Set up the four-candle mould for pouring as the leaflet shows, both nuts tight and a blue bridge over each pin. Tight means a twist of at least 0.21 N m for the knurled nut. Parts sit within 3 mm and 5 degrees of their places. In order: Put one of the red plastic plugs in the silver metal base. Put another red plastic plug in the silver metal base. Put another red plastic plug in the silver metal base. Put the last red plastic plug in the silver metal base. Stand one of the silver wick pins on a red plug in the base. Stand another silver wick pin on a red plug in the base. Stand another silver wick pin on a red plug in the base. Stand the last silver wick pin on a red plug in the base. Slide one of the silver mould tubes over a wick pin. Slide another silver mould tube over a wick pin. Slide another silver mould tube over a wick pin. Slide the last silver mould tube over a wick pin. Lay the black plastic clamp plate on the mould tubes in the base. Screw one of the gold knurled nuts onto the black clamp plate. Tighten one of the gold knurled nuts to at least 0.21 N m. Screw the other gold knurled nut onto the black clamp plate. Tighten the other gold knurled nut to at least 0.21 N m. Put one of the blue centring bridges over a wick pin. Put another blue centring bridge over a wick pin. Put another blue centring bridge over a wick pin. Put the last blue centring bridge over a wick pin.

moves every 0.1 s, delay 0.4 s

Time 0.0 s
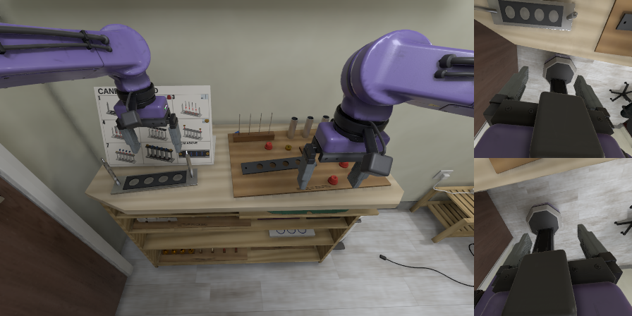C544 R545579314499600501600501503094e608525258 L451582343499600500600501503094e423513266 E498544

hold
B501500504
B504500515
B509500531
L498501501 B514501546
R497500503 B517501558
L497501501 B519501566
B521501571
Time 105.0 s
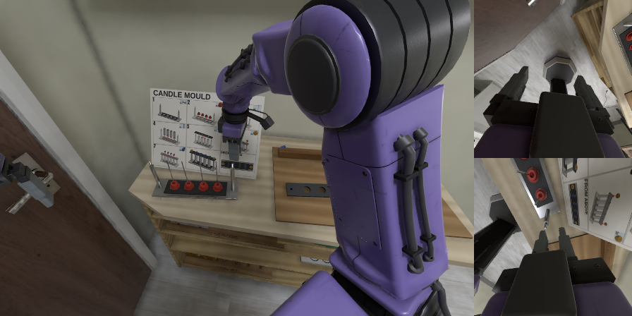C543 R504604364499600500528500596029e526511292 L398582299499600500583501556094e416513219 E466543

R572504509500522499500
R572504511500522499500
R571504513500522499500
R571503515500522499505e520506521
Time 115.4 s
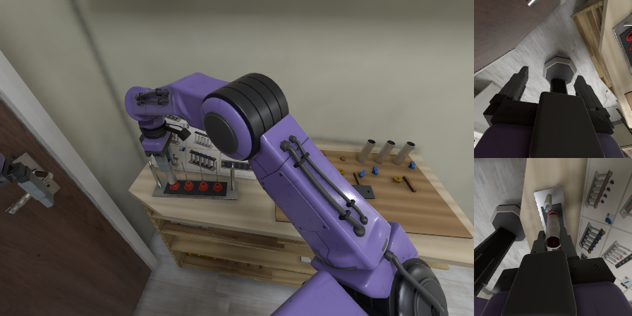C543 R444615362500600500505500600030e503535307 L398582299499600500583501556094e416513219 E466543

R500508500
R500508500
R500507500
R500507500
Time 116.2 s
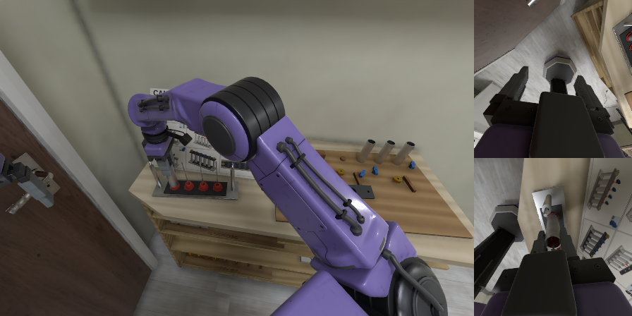C543 R444620362500600500505500600030e502537308 L398582299499600500583501556094e416513219 E466543

hold
hold
hold
R500500501
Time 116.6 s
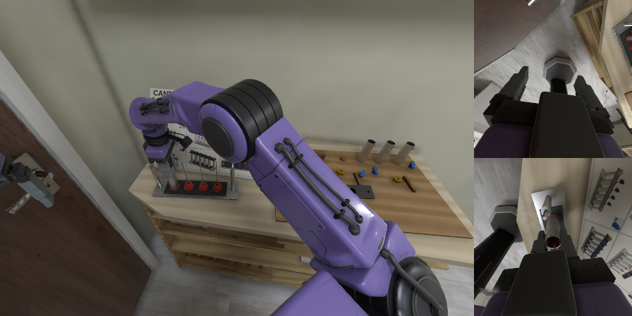C543 R444622362499600500505500600030e501537308 L398582299499600500583501556094e416513219 E466543

hold
hold
R500500500
hold
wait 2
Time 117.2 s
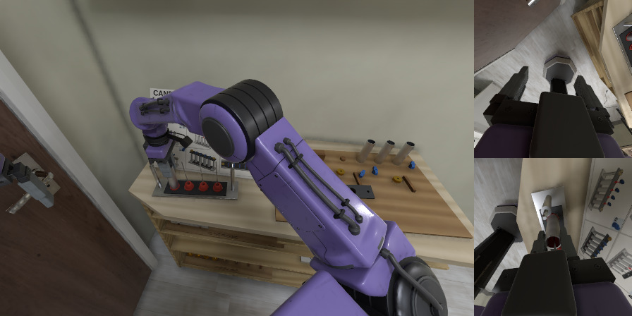C543 R444622362499600500505500600030e501538309 L398582299499600500583501556094e416513219 E466543

hold
R500500500500500500515
hold
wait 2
R500498500
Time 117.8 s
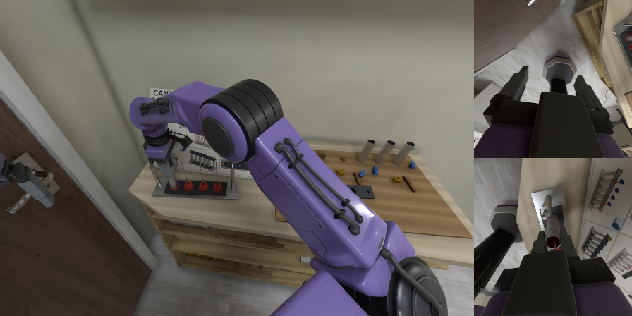C543 R444622362500600500505500600044e501537308 L398582299499600500583501556094e416513219 E466543

R500491500
R500482500
R500468501
R503458501500501501500
R518457504500505501500
R537463506500511501500
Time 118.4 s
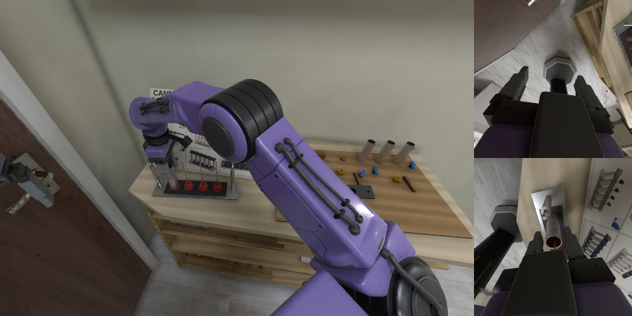C543 R444621362500600500505500600045e502537308 L398582299499600500583501556094e416513219 E466543

R556476509500516501500
R568486511500520502500
R573494512500522502500
R575498513500523502504
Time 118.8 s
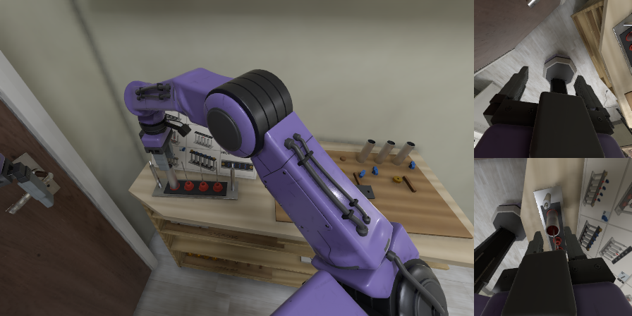C543 R446609363499600500507500600045e507530306 L398583299499600500583501556094e416513219 E466543

R575501513500523501500e532479492
R575501514500523501497e530483493
R575500515500522501500e528485494
R574499515501522501500e529488495
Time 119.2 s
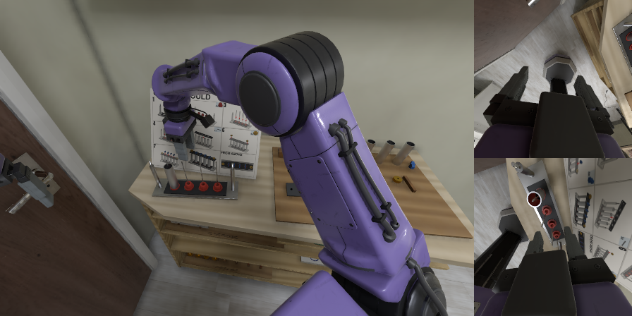C543 R466604367496600501528500596045e518520303 L398582299499600500583501556094e416513219 E466543

R574499515501522501500e528489496
R573499514501523501500e527492497
R573499514501523501500e525493498
R572500513501523501504
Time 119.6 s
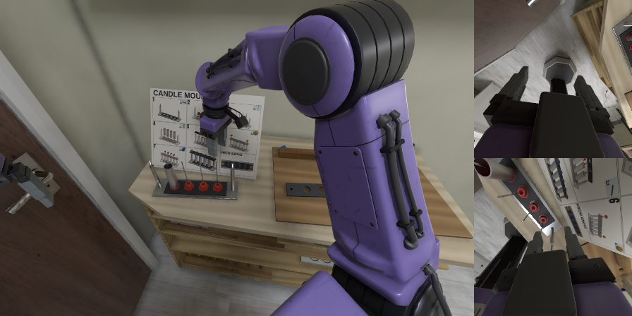C543 R490604371495600502551501586046e528515301 L398582299499600500583501556094e416513219 E466543

R573501513501523501500
R574501513502523501500
R574501513502523501500
R574501513502522500500
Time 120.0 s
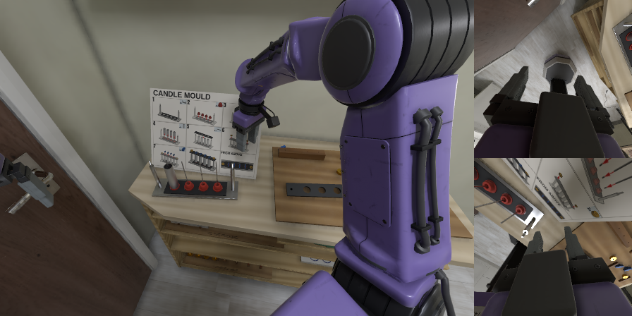C543 R513604376494600505571501571048e537512300 L398582299499600500583501556094e416513219 E466543

R574501513502522500500
R574501514502522500503
R575500514502523500500
R576499514502523500495
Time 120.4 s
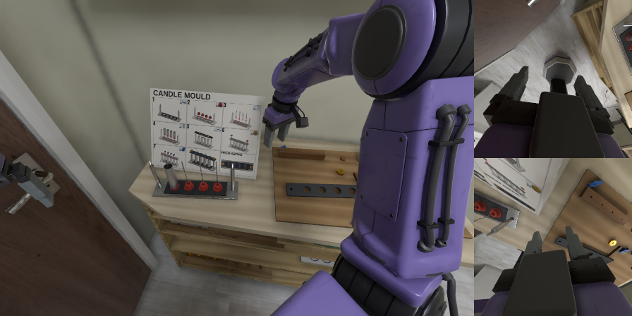C543 R536604380494599508586501551050e545512301 L398582299499600500583501556094e416513219 E466543

R576499514502523500500
R576500514502523500500
R574501514502523499500
R574502513502523499500
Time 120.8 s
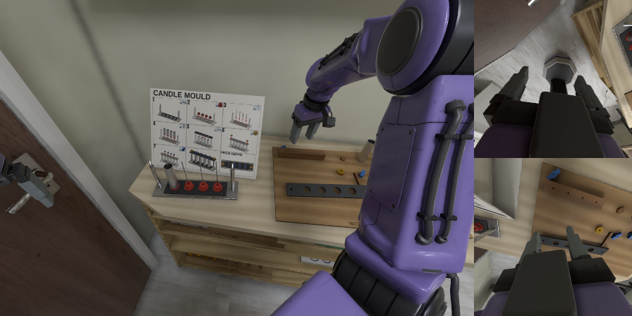C543 R559604385495599511596501529051e552513305 L398582299499600500583501556094e416513219 E466543

R574501514502522499500
R574500515502522499505
R575500515502522499500
R575501514503523499497
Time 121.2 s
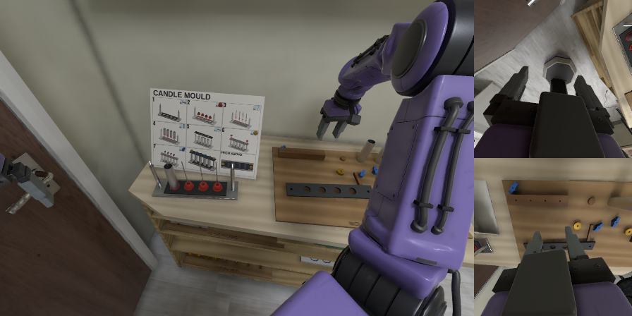C543 R583604390498599514600501504048e560517310 L398582299499600500583501556094e416513219 E466543

R572506514503522498500
R565513513502520498500
R546520509502514499500
R528523505
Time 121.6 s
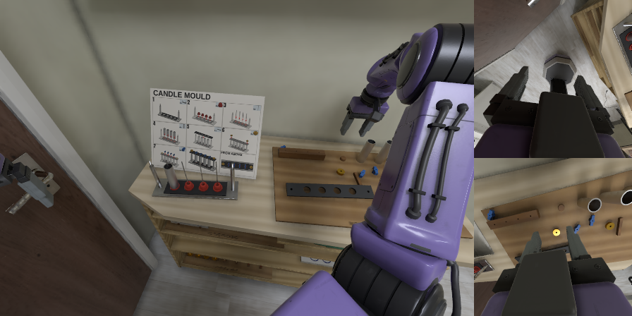C543 R607605394502599515598501480052e570525316 L398582299499600500583501556094e416513219 E466543

R512518502501504499500
hold
hold
hold
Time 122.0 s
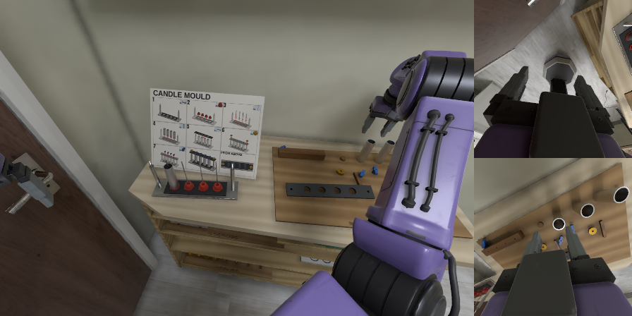C543 R626609398506599516592501461050e577535321 L398582299499600500583501556094e416513219 E466543

hold
hold
hold
hold
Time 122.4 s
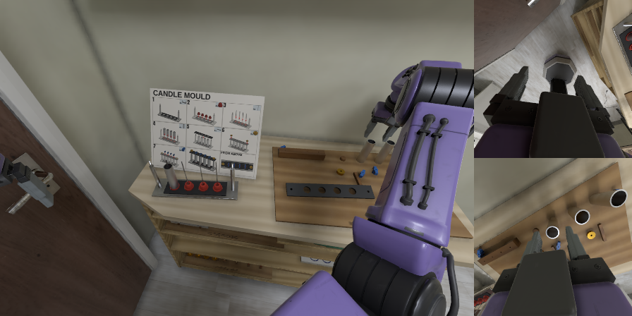C543 R628612398507598516591500459050e578537322 L398582299499600500583501556094e416513219 E466543

R498507499
R497515499
R497523499
R499526499
R500525499
R500522499
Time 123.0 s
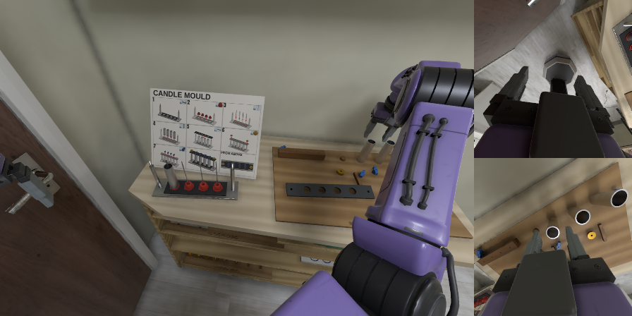C543 R627614398507598517591500459050e578537322 L398582299499600500583501556094e416513219 E466543

R500515499
hold
hold
hold
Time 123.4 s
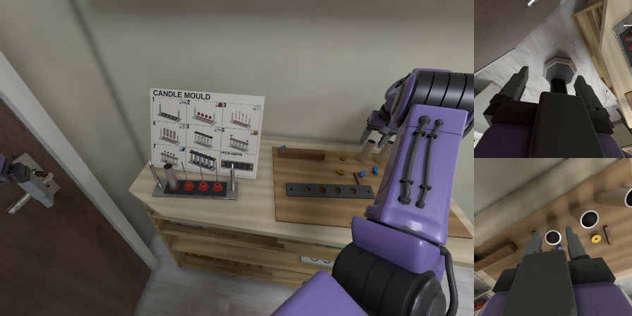C543 R627622398507598516591500459050e578539323 L398582299499600500583501556094e416513219 E466543

hold
R500500500500500500460
R500500500500500500460
R500500500500500500460
hold
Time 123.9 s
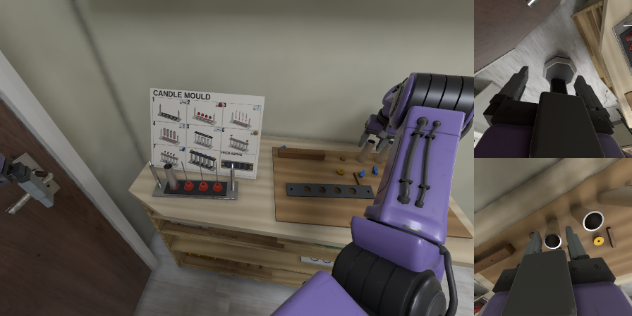C543 R627624398507598517591500459050e578540324 L398582299499600500583501556094e416513219 E466543

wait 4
R499488500
R496476499500499500500
R482463496500494500500e485475489
R466459492500489500500e477466484
R448464489500484500500
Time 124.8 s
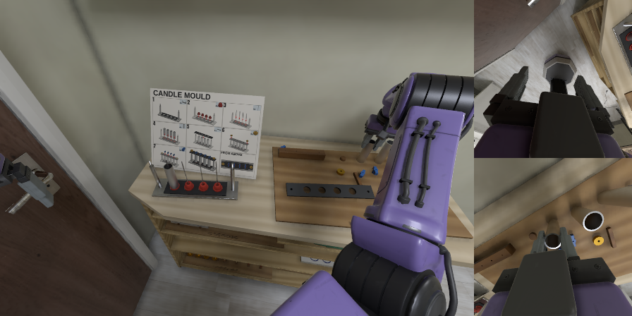C543 R627624398507598517591500459030e578540324 L398582299499600500583501556094e416513219 E466543

R437472487500480500500
R432480486500478500500
R431485487499476501500
R430487487499476501500e466474479
